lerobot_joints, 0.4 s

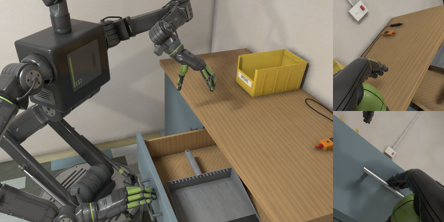R joints 12 65 -48 95 -156 -35 -151, 458 -242 32, 57 57 -60, 42 42 80, 96, tips 15 -12 123, 21 106 124, 4 105 125, -13 107 122, -28 104 102. L joints 108 39 -92 122 62 -91 94, 477 120 270, 15 -2 -99, -97 -21 -14, 96, tips 15 12 123, 21 -106 124, 4 -106 125, -13 -107 122, -28 -104 103. Torso joints 254. Camera 824 -785 814, -38 74 -55, 89 45 0
{"right_j1.pos": 11.6, "right_j2.pos": 65.3, "right_j3.pos": -48.2, "right_j4.pos": 94.7, "right_j5.pos": -155.7, "right_j6.pos": -34.7, "right_j7.pos": -150.7, "right_grip.pos": 100, "right_thumb_x.pos": 15.0, "right_thumb_y.pos": -12.0, "right_thumb_z.pos": 123.1, "right_index_x.pos": 21.1, "right_index_y.pos": 105.7, "right_index_z.pos": 124.2, "right_middle_x.pos": 3.9, "right_middle_y.pos": 105.1, "right_middle_z.pos": 125.4, "right_ring_x.pos": -12.5, "right_ring_y.pos": 106.7, "right_ring_z.pos": 121.6, "right_little_x.pos": -28.1, "right_little_y.pos": 104.4, "right_little_z.pos": 102.2, "left_j1.pos": 108.2, "left_j2.pos": 39.4, "left_j3.pos": -92.4, "left_j4.pos": 121.8, "left_j5.pos": 61.5, "left_j6.pos": -91.1, "left_j7.pos": 94.5, "left_grip.pos": 100, "left_thumb_x.pos": 14.9, "left_thumb_y.pos": 12.3, "left_thumb_z.pos": 122.9, "left_index_x.pos": 21.1, "left_index_y.pos": -105.5, "left_index_z.pos": 124.1, "left_middle_x.pos": 3.8, "left_middle_y.pos": -106.0, "left_middle_z.pos": 125.4, "left_ring_x.pos": -12.8, "left_ring_y.pos": -106.8, "left_ring_z.pos": 121.9, "left_little_x.pos": -28.2, "left_little_y.pos": -103.9, "left_little_z.pos": 102.5, "t1.pos": 253.7}

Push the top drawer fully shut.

{"right_j1.pos": 21.1, "right_j2.pos": 58.7, "right_j3.pos": -53.7, "right_j4.pos": 91.8, "right_j5.pos": -157.6, "right_j6.pos": -28.7, "right_j7.pos": -149.2, "right_grip.pos": 100, "right_thumb_x.pos": 14.9, "right_thumb_y.pos": -11.9, "right_thumb_z.pos": 123.1, "right_index_x.pos": 21.1, "right_index_y.pos": 105.6, "right_index_z.pos": 124.2, "right_middle_x.pos": 4.3, "right_middle_y.pos": 109.2, "right_middle_z.pos": 125.4, "right_ring_x.pos": -12.6, "right_ring_y.pos": 106.7, "right_ring_z.pos": 121.6, "right_little_x.pos": -28.2, "right_little_y.pos": 104.3, "right_little_z.pos": 102.2, "left_j1.pos": 108.1, "left_j2.pos": 39.3, "left_j3.pos": -92.5, "left_j4.pos": 121.8, "left_j5.pos": 61.4, "left_j6.pos": -91.0, "left_j7.pos": 94.5, "left_grip.pos": 100, "left_thumb_x.pos": 15.1, "left_thumb_y.pos": 11.7, "left_thumb_z.pos": 122.7, "left_index_x.pos": 21.2, "left_index_y.pos": -105.4, "left_index_z.pos": 124.4, "left_middle_x.pos": 3.8, "left_middle_y.pos": -106.2, "left_middle_z.pos": 125.4, "left_ring_x.pos": -12.7, "left_ring_y.pos": -105.9, "left_ring_z.pos": 122.0, "left_little_x.pos": -27.9, "left_little_y.pos": -103.6, "left_little_z.pos": 102.8, "t1.pos": 254.7}
